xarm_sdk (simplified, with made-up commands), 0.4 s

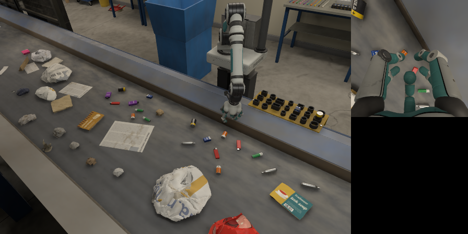R 473 287 148, -12 -17 -98, -5 98 -17, 40, tips 0 -30 147, 29 -10 147, 19 27 147, 13 -17 93, -31 -11 147. Base. Camera 1488 843 1189, -53 -53 -66, -65 76 -8
arm.set_servo_cartesian([473.1, 287.0, 147.5, -170.4, -7.1, -178.1])
arm.set_gripper_position(216)
arm.move_thumb(0.0, -30.3, 147.1)
arm.move_index(29.3, -9.7, 146.8)
arm.move_middle(19.2, 26.6, 146.6)
arm.move_ring(12.8, -16.7, 93.2)
arm.move_little(-31.1, -10.5, 147.2)
base.move(0.0, 0.0, 0.0)

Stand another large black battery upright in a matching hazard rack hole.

arm.set_servo_cartesian([527.1, 178.0, 120.1, -164.5, -11.2, -193.1])
arm.set_gripper_position(214)
arm.move_thumb(0.0, -30.2, 147.1)
arm.move_index(29.1, -9.7, 146.8)
arm.move_middle(19.4, 26.6, 146.6)
arm.move_ring(12.6, -16.9, 93.7)
arm.move_little(-31.7, -10.5, 148.0)
